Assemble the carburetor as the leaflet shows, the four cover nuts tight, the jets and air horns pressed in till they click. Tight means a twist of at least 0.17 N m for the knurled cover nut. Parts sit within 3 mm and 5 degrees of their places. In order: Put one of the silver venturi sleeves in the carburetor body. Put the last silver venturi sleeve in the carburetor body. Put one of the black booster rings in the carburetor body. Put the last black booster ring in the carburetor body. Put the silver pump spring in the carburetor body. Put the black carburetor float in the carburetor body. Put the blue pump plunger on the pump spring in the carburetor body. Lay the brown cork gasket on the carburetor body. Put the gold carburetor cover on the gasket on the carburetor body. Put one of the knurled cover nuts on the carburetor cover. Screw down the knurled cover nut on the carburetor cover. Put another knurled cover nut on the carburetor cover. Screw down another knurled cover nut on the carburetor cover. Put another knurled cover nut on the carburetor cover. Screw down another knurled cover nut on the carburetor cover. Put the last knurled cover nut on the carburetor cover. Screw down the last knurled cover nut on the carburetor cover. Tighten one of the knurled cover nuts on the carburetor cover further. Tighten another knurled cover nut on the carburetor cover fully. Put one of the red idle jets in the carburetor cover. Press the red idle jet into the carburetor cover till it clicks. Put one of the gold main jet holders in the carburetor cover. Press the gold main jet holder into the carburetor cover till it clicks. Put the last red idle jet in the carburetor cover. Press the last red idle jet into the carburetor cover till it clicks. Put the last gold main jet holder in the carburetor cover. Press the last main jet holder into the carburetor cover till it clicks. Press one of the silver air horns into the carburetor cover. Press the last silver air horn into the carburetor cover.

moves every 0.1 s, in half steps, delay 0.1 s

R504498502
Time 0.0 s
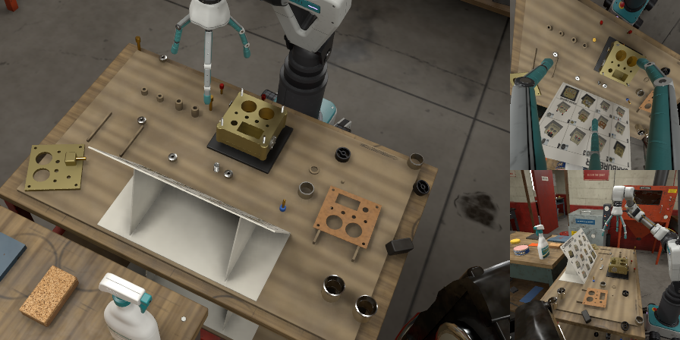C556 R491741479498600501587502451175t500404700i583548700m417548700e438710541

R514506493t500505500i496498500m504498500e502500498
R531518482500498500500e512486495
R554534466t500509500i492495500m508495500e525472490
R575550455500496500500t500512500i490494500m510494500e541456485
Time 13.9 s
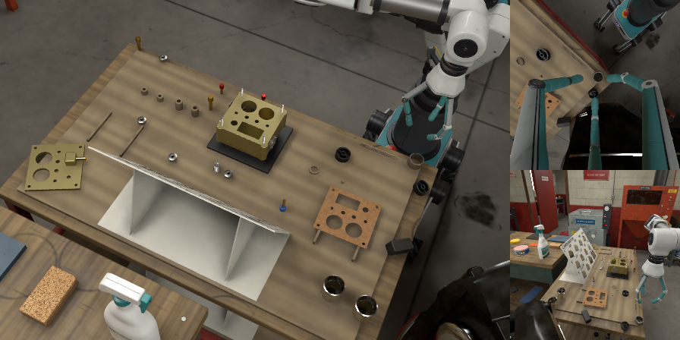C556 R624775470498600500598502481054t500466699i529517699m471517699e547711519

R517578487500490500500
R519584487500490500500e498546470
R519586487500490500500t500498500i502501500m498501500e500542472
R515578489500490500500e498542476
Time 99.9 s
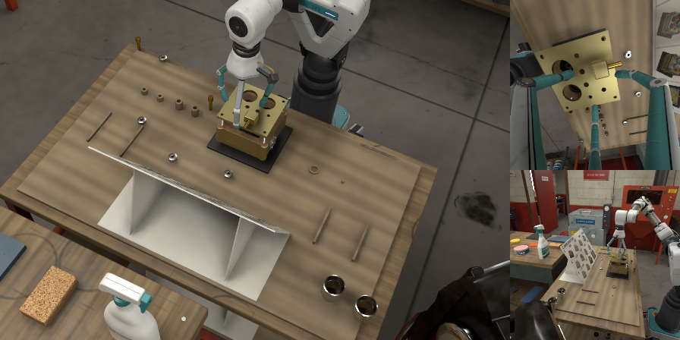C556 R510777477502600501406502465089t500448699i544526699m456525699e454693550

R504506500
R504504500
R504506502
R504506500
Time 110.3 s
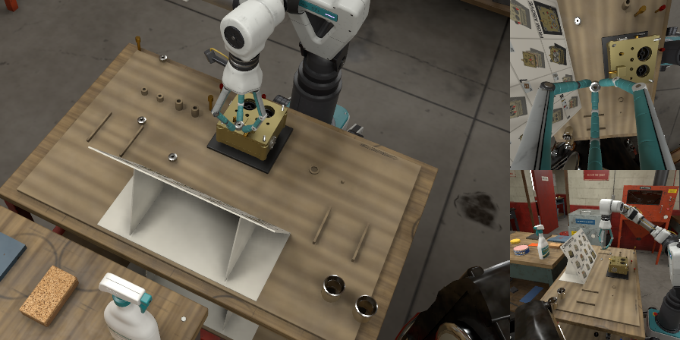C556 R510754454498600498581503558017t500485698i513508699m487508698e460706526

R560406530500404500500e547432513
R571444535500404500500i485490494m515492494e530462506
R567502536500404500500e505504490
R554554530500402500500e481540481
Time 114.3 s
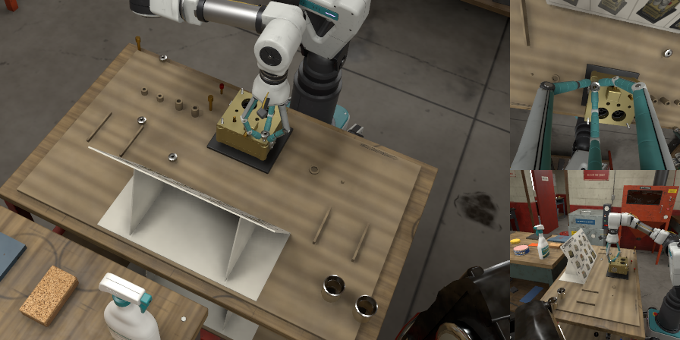C556 R524778461502600498429502570017t500484699i513507698m487507698e457723519

hold
R502496502
R504492502
R504488502
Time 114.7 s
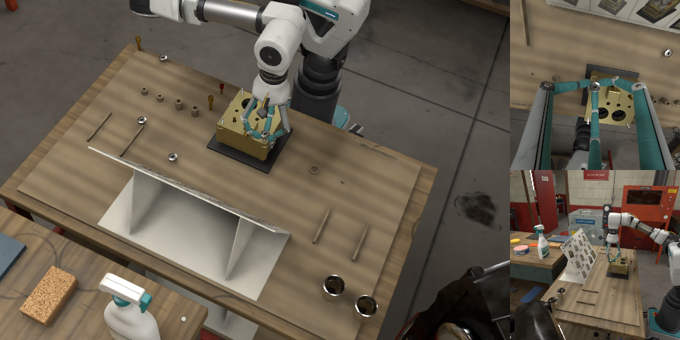C556 R524777461502600499429502570017t500484699i513507698m487507698e457723519

R502488504
R500490506
R500496506
R500502506
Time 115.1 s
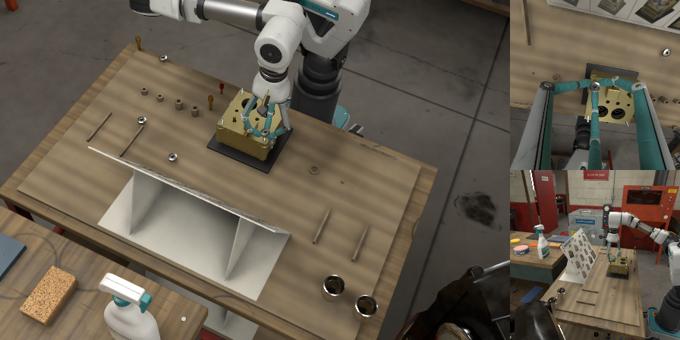C556 R524776461502600498429502570017t500484699i513507698m487507698e456722519

R502504504t500511497m514491495
R502506502
hold
R502504500
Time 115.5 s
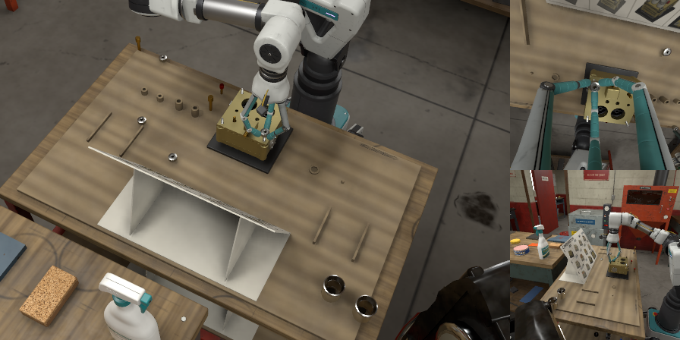C556 R524777462502600498429502570017t500484699i513507698m487506699e456723519

hold
R504504500
R504506502
R504508502
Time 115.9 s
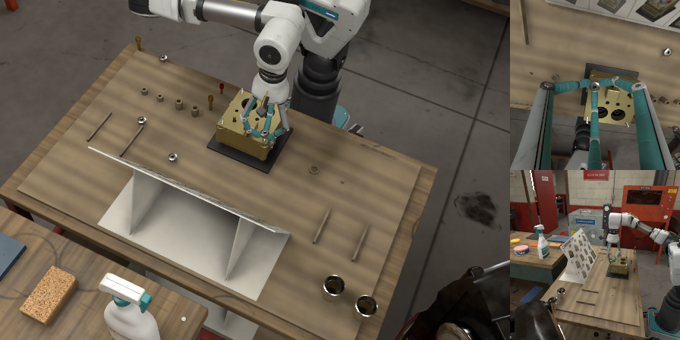C556 R524778462502600498429502570017t500484699i513507698m487506699e456723519

R504508502
R504508502
R504508502
R502510502
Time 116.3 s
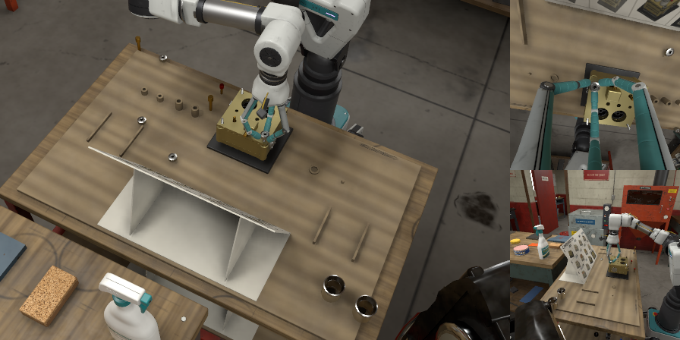C556 R524779462502600498429502570017t500484699i513507698m487506699e456724519

hold
hold
hold
hold
hold
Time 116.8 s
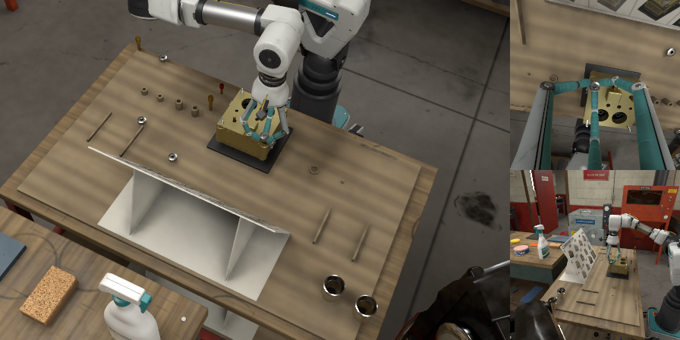C556 R524780462502600498429502570017t500484699i513507698m487506699e455725519

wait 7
R504498502500548500500
R504498502500598500500t500510497i486492495m513493495e503474510
R504498502500636500500
R504498502500652500500e505456518
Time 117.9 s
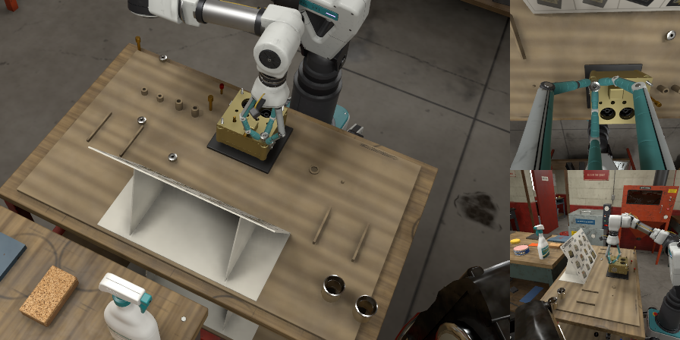C556 R524780462501600498461502592017t500484699i514506699m488507699e456722520

R504498500498658500500t500509497i486494494m511493495
R504498500498660500500i486494495e509454517
R504498500498660500500t500510497m510494496
R504498500500660500500t500510497m510494497e515450517
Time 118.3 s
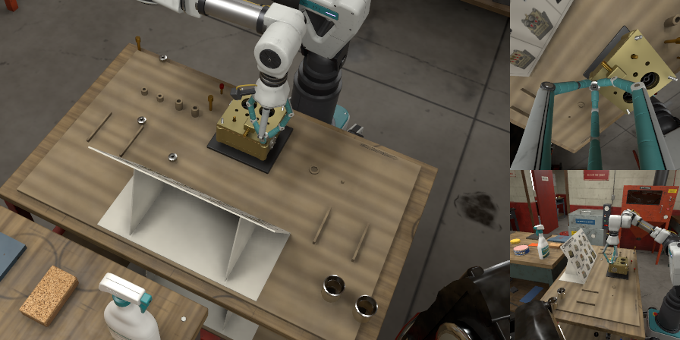C556 R525781463499600497544503590012t500486698i512504698m490506697e457714523

R504498500500660498500
R504498500500660500500e519448519
R504498500498660500500
R502498498500660500500e523448520
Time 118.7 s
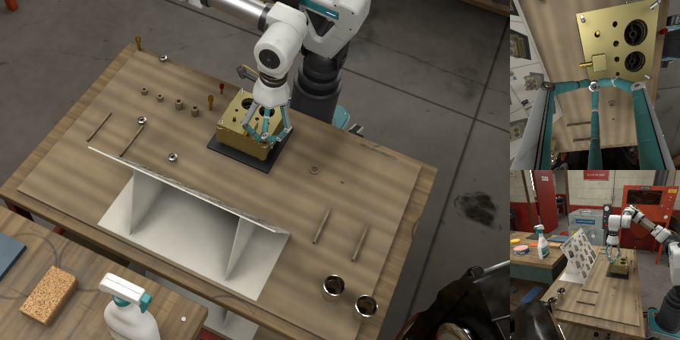C556 R526780462497600499597503524015t500485699i513505698m489507699e460706526

R502498500498660500500e526446522
R502500500498660500500e528444524
R502498500498660500500e534444522
R502498500500660498500e536444524
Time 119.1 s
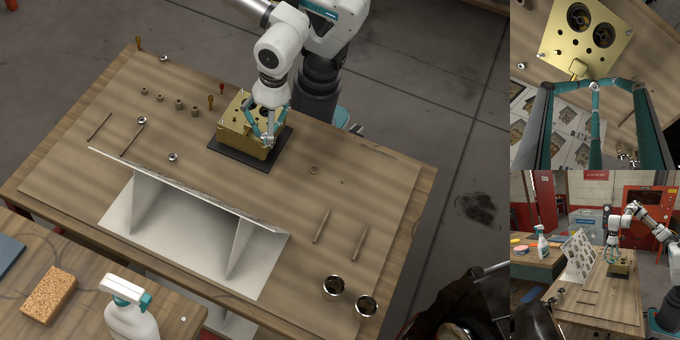C556 R526780462497600500581503441017t500484699i514506699m488508699e465697530

R502498500500660498500
R502498500500662498500
R502498500498662500500t500511497m512491494e529464516
R502498500498660500500e515482509
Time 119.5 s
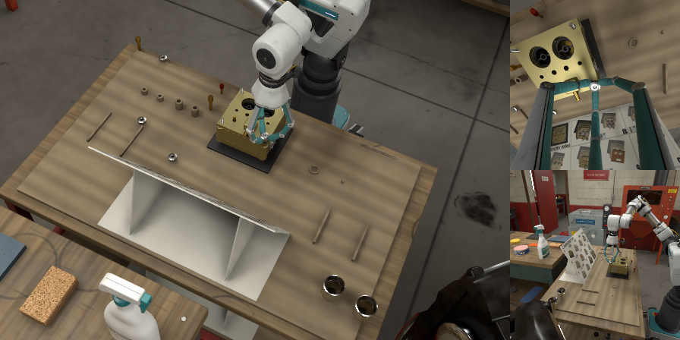C556 R526780461499600502506502400017t500484699i514506699m488508699e471688533

R502498500498660500500e506492504
R500498502500660500500e500500500
R502498502500660500500e500500500
R502498502500660500500e494504500
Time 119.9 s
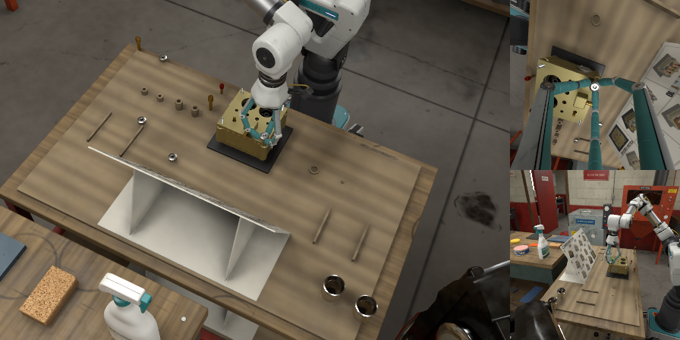C556 R525780461501600502427502431017t500484699i514506699m488508698e473687534

R502498502498660500500
R502498502498654500500t500506498i491496497m509494497
R502494502498614500500t500500499i499500500m501499500
R502490502500558500500t500497501i502502501m497502501
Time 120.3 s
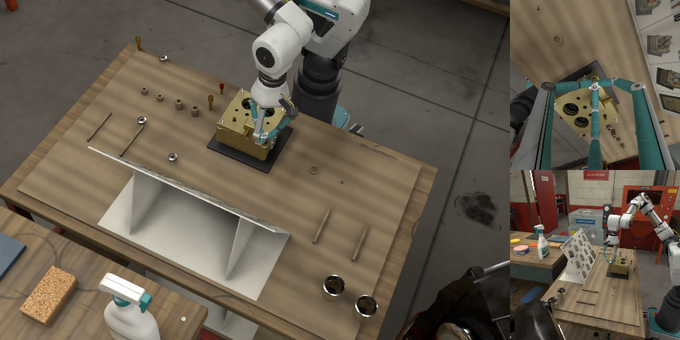C556 R524780461502600500400502506014t500485699i513505698m489507698e476684535

R502488500500482500500t500497500i502502500m497502500
R502488500500418500500t500497500i502502500m497501500e463536486
R502492500500376500500t500497500i502501500m497501500e451552479
R502494502500356502500t500498500i502501500e450558475
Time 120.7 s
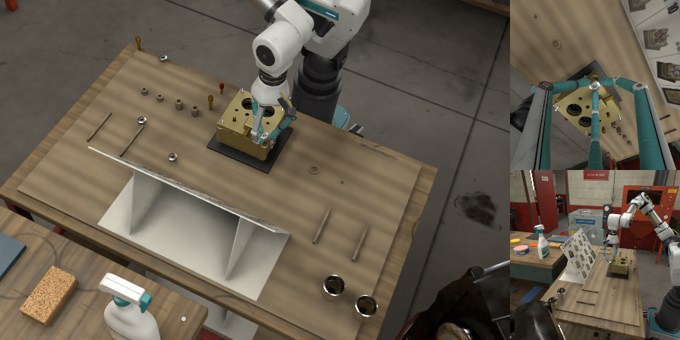C556 R524779461502600501402502480023t500481699i516508699m485509699e472687534

R502496502500350502500m498501500
R502496502500348502500t500499500i501502500e454564473
R502498500502348500500m498500501
R502498500502348502500e464560474
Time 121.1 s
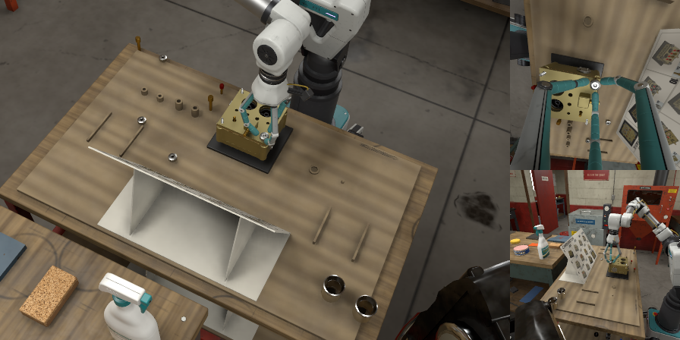C556 R525779461500600502448502415027t500480699i517510699m483510699e465696531

R502498500502346502500
R504498502500346502500e470558478
R504498502500346500500
R504500500502348500500e477554482
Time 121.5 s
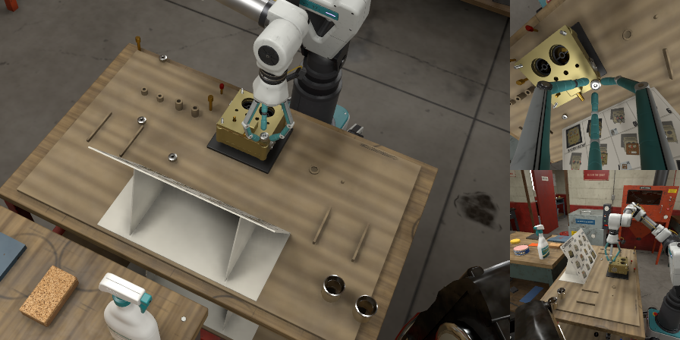C556 R526779461498600501529502404028t500480699i517510699m482510700e460705527

R502498500502348500500
R504498502500346502500
R504498502500346502500e487552479
R504500500500346502500
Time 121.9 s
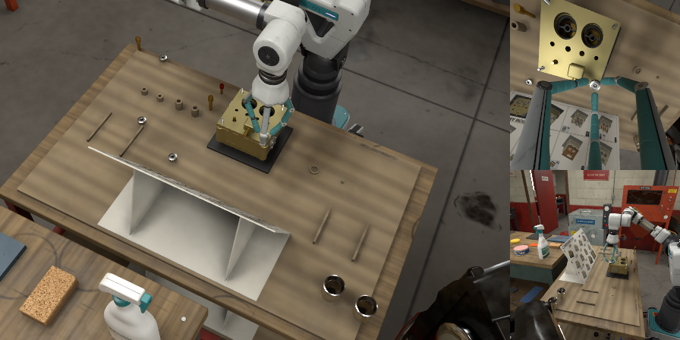C556 R526779462497600500590502457027t500480699i517510699m482510700e457713523

R504498500500346502500t500499501
R504498500502346502500e491550481
R502498500502348502500
R502498500502348502500e495546482
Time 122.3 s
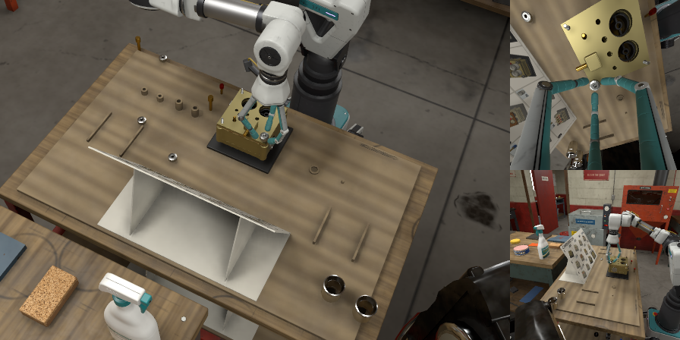C556 R525779462498600498592503539028t500479700i517510699m482510700e456721520

R504498500500346500500e495526492
R504498500500346500500e498514496
R504498502500346500500
R504498502500346502500e498504500
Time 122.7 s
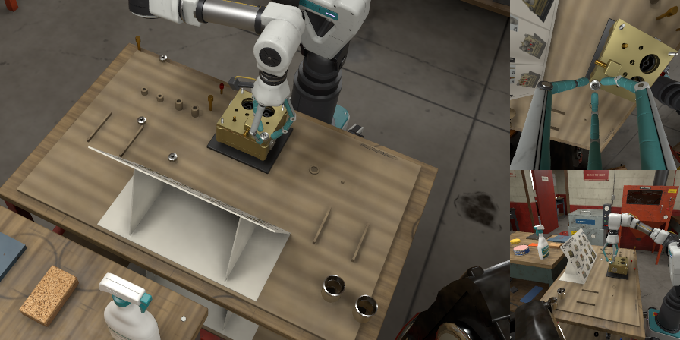C556 R524778462500600497533503594028t500479700i517510699m482510700e456724519

R502500502500346502500e496508500
R502496502500346502500
R504498502500348500500e497532490
R504500500502354500500
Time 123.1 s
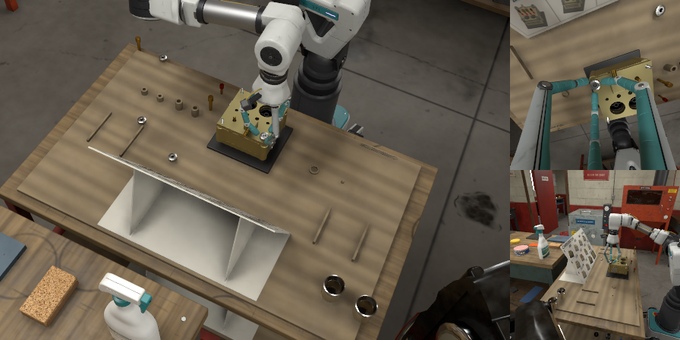C556 R524779462501600498452502588028t500479700i517510699m482510700e456727518

R502506500500392500500
R504510502t500503500i499499501m503499500
R502510502t500506500i497498501m505498500
R502506500t500506500i496498500m505498500
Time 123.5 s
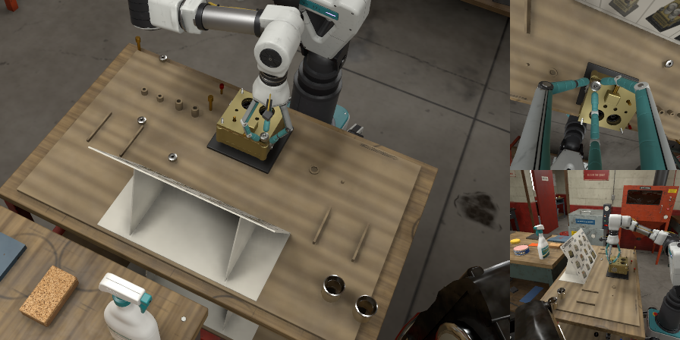C556 R524780461502600499418502557023t500482700i516509700m485509700e456731517

Rt500502499i498499499m501499499
Rt500505498i493496498m506496498
Rt500509497i489493496m512493496
Rt500510497i486492495m514492495
hold
Rm513492495
R502498500500508500500
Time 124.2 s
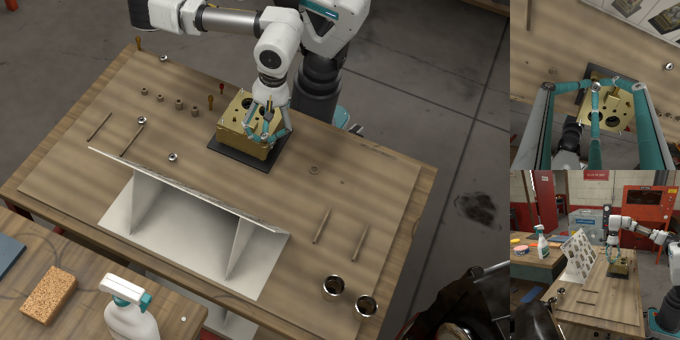C556 R524780461502600499417503556017t500486699i514508699m487508699e455731517

R502498500500550500500e498486506
R502498500500598500500
R502498500500636500500e499464514
R502500500500654500500
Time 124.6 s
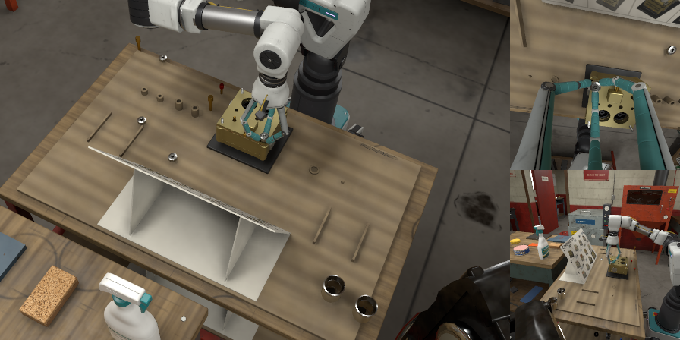C556 R524780462502600498446503584017t500486699i514508699m487508699e456728518

R502498500500662500500e501456518
R500498500500664500500
R500498502498664500500e503450522
R500500502498664500500t500509497
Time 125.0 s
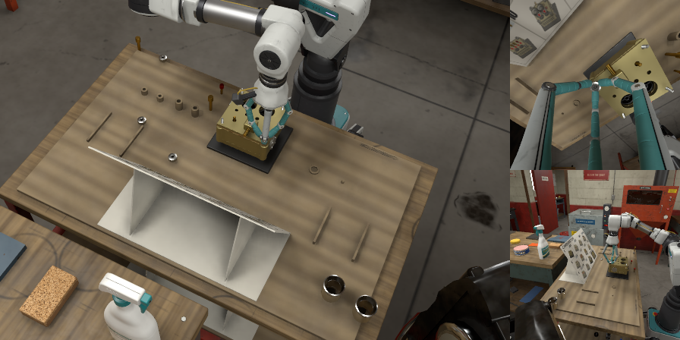C556 R524781462500600497531503595012t500488698i512505698m490507698e456721520

R500498502498666500500i488495496e505452522
R500498502500666500500m511492496
R502498502500666498500e511450521
R502498502500664498500
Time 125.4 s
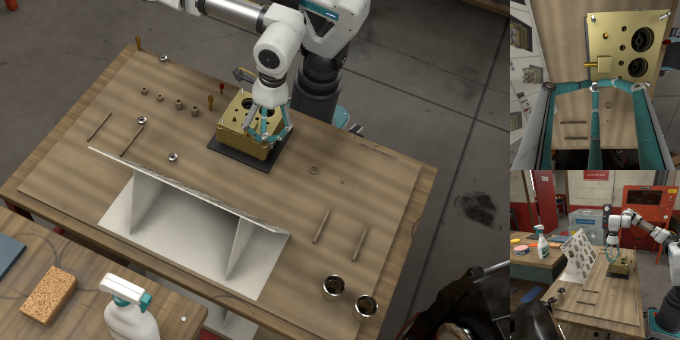C556 R525781462498600498594503535014t500487698i512507699m488508699e458713524

R502498502498664500500e516448523
R502498504500664500500e520446523
R502500502500664500500
R502500502500666500500e526444522
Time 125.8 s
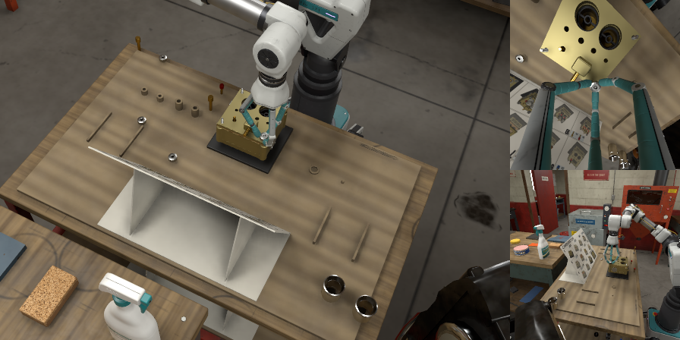C556 R525780462497600500586503449017t500486699i514508699m487508699e461704527

R504500502498666500500
R504500502498664500500e536440524
R504500502498664500500
R502500502500664498500e544440525
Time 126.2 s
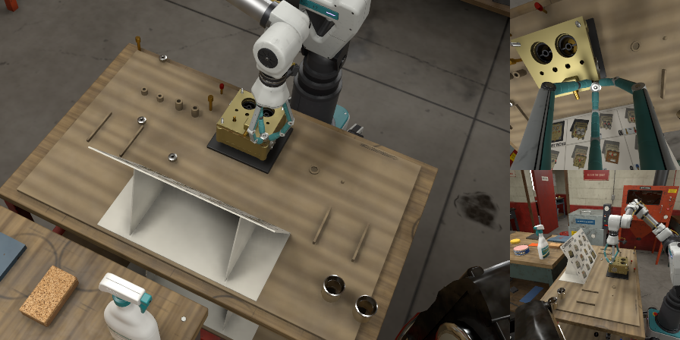C556 R526781461498600502513502401017t500486699i514508699m487509699e466694531

R504500500500664498500
R504500500498664500500e543452517
R504500500498666500500e527472510
R502500500498666500500e512490503
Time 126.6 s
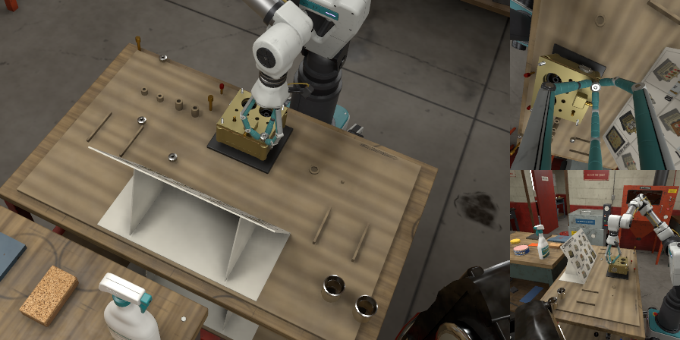C556 R525781461501600502431502428017t500486699i514507699m487508699e473686534

R502500500500664500500e504498500
R502498500500656500500t500507498i489495496m510492496
R504496500500616500500t500499500i499500500m499499500
R504492502498560500500t500497501i503502501m496502501
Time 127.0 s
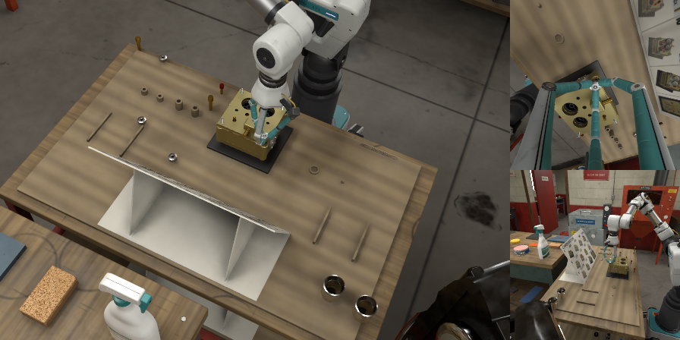C556 R524781461502600501400502503013t500487698i513506699m490508699e476684535

R504488500498482500500t500497501i503502501m495502501
R502488500500418500500t500497500i502502500e463534488
R502490500500376500500t500497500i502502500m497502500e451552479
R500494500500358500500t500497500i502502500m497502500e450558475
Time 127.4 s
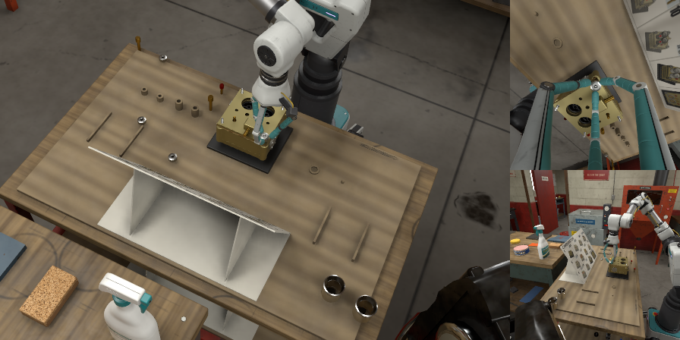C556 R525779461502600501403502478023t500483699i516509700m485510700e472687534

R502496502500350502500
R502498500500348502500t500498500m498501500
R502498500500346502500m499500500e458564473
R502498500502348502500t500499500
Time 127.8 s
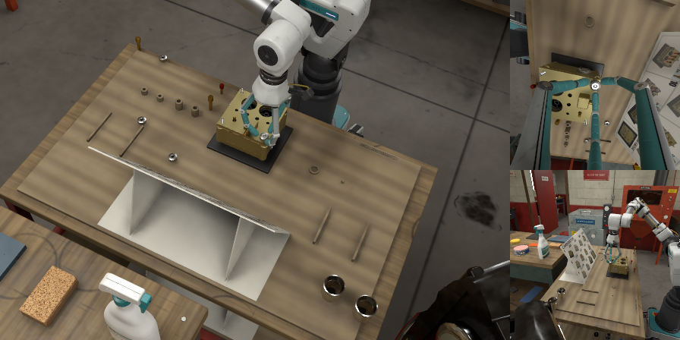C556 R525779461500600502450501413028t500480699i518510700m482511699e465696530

R502498500502348502500e468558476
R504498500502348500500t500499501
R502498500502346500500e472560478
R502500502500346500500
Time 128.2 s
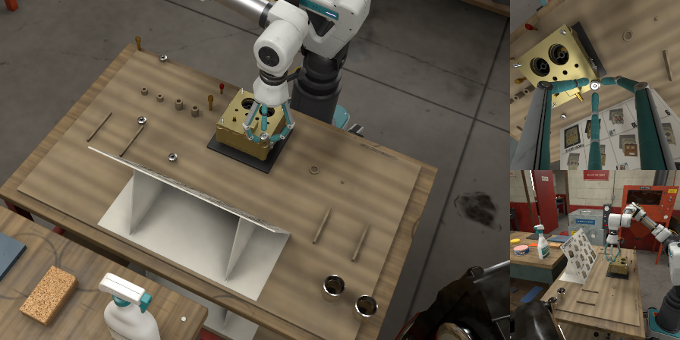C556 R526779461498600502531502405029t500479700i518510700m482511699e460705526

R502500502500346502500e479556479
R502498502500346502500
R504496502500346502500e487550481
R502498502502348502500
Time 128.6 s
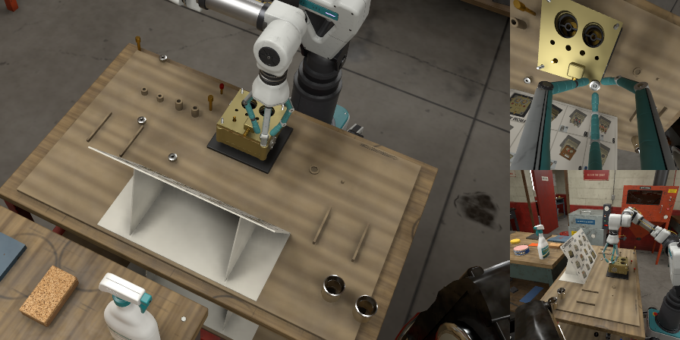C556 R526779462497600500591502460028t500480700i518510700m482511699e457714523

R502500500502348502500e489548483
R502500500502348502500
R502498500500346500500
R502496500500346500500e493546484
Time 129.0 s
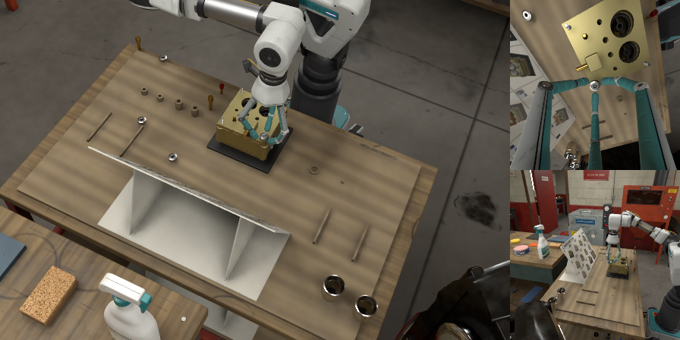C556 R525779463498600498591503540028t500479700i518510700m482511699e456721520

R502498502500346500500e495536488
R504498502500346502500e496516496
R504498502500346502500e498514496
R502498502500346502500e498498502
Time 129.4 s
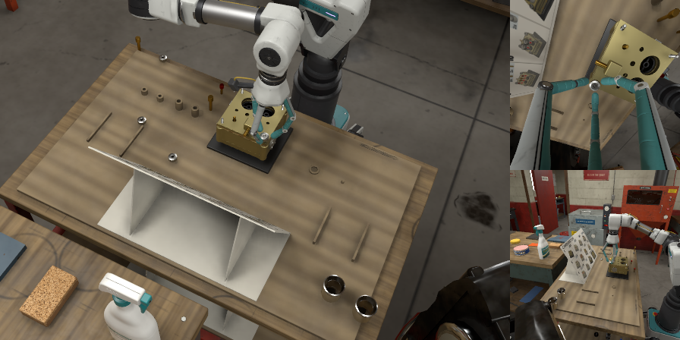C556 R524779462500600497531503595028t500479700i518510700m482511699e456725519

R502498500500346502500e498504500
R502498500500348502500
R502498500502348500500e497532490
R502500500502354500500
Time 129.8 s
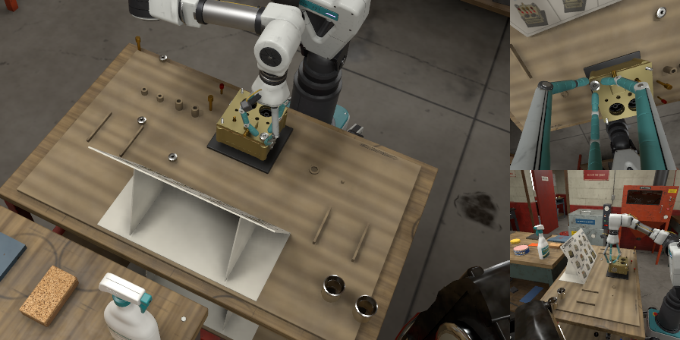C556 R524779462501600498450502587028t500479700i518510700m482511699e456727518

R502504500500392500500
R502510500500436500500t500504500i497498500m502498500
R502510500t500506500i496497500m504497500
Rt500506500i495497500
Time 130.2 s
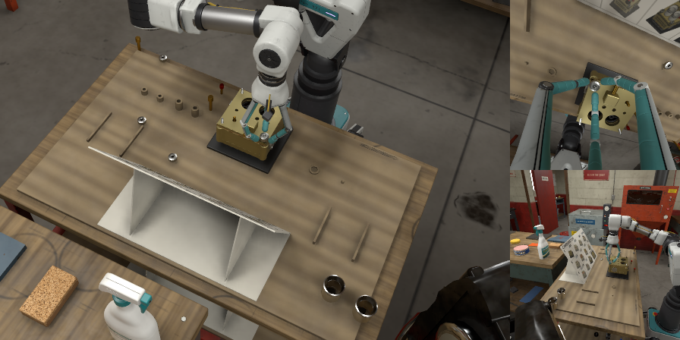C556 R524780461502600499416502555023t500483700i515509700m484509699e455731517

Rt500501500m504498500
R502500502t500505498i495497498m505497498
Rt500509496i490495496m510494496
Rt500512496i487493495m512493495
Rt500510497i490494496m510494496
Rt500508498i492495497m507495497
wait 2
R502498502500510500500
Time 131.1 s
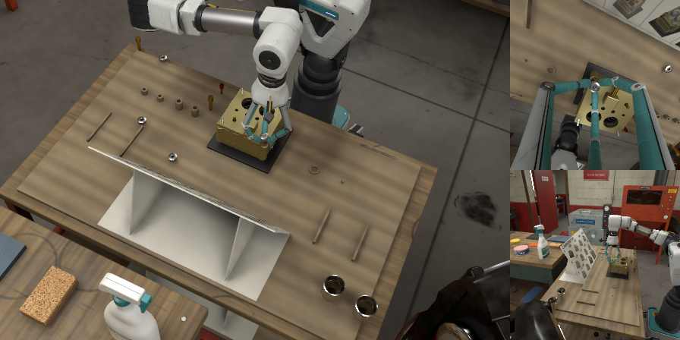C556 R524781461502600499416502554018t500484699i513507699m486508699e455732517

R502498502500552500500e498486506
R502500502500600500500
R502500502500636500500e497464516
R502500502500654500500
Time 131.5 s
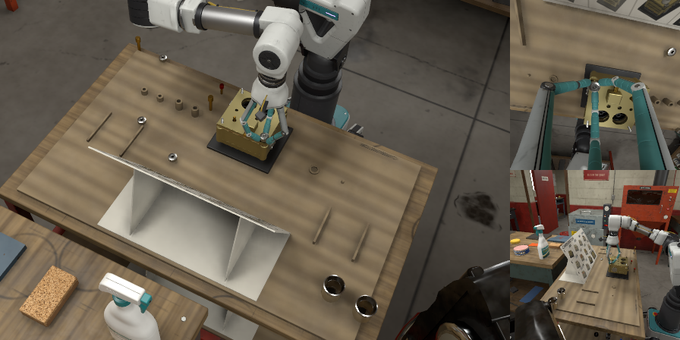C556 R524781462502600498444502583018t500484699i513507699m486508699e455728518

R500498504500662500500e501452520
R500500504500664500500t500509497i490495496m508494497
R500498504498664500500t500510497i488495496m510493497
R502500502498664500500t500510497i490496497m511494497e503456520
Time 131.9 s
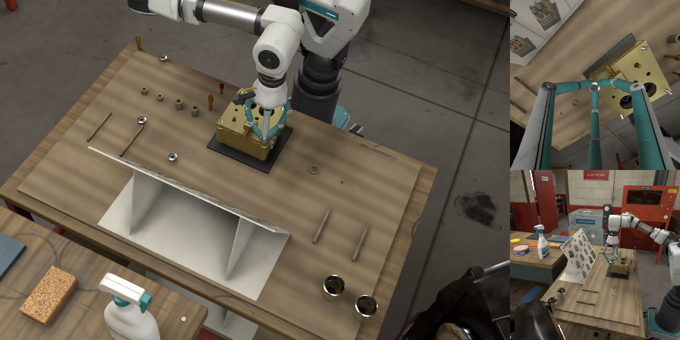C556 R524781463500600497529503596012t500487698i509504698m488507698e455721521

R504498502500666500500i490496497m511493496
R506500502500666500500m512491495
R506500502500666500500
R504500502500664500500t500509497i489496496m510490495e519444519
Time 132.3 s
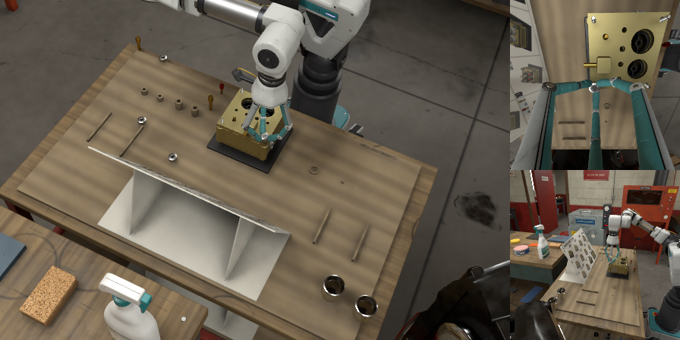C556 R525781463498600498593503537013t500487699i511504698m488509699e457714524

R504500502498664500500
R504500500498664500500e522440525
R504500500498666500500i488496496m511488495
R502500500500666498500e528444522
